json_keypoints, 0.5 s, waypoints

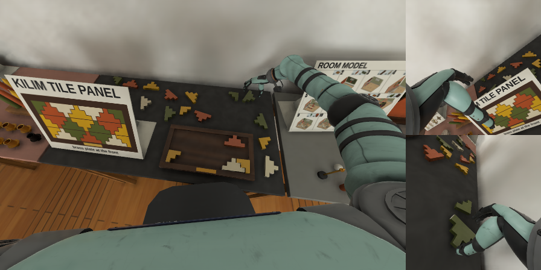R 626 -313 46, 0 0 -100, 62 78 0, 66, tips 13 0 105, 18 78 105, 3 79 106. L 401 366 459, 0 0 -100, -100 0 0, 81, tips 13 10 103, 18 -89 104, 3 -90 105. Base. Head -5 56. Camera 117 -6 569, 47 -5 -88, -8 -100 1
{"right": {"points": [626.2, -313.4, 165.9, 599.2, -347.0, 45.9, 652.5, -279.9, 45.8], "thumb": [12.8, 0.1, 104.6], "index": [17.9, 78.0, 105.4], "middle": [3.2, 78.7, 105.7]}, "left": {"points": [401.0, 366.5, 578.9, 351.0, 366.3, 458.8, 451.6, 366.5, 459.0], "thumb": [12.7, 10.4, 103.3], "index": [17.8, -89.1, 104.2], "middle": [3.4, -89.6, 105.2]}, "base": [0.0, 0.0, 0.000], "head": [-0.083, 0.975]}

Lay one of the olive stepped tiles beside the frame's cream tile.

{"right": {"points": [625.9, -312.6, 142.7, 599.0, -346.1, 22.8, 652.1, -279.3, 22.6], "thumb": [12.7, 0.4, 104.6], "index": [17.8, 78.7, 105.4], "middle": [3.2, 79.4, 105.6]}, "left": {"points": [400.9, 366.8, 579.0, 350.8, 366.5, 458.9, 451.4, 366.6, 459.0]}}
